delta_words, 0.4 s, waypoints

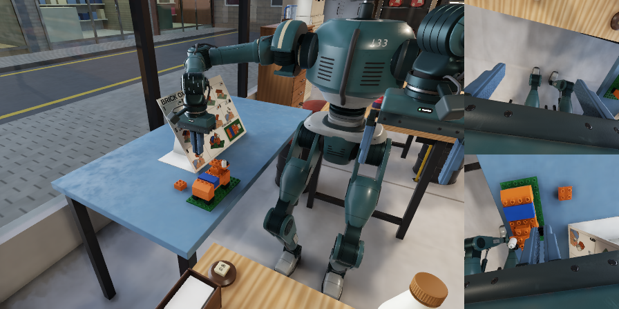R -107 415 748, 0 100 0, -89 0 45, 8. L 289 243 385, 0 100 0, -86 0 51, 110. Base. Camera 575, 0 50 86, 100 0 0

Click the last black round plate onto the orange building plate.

R right 43 down 26 away 32 cw 4 tipright 1 close 8 L right 0
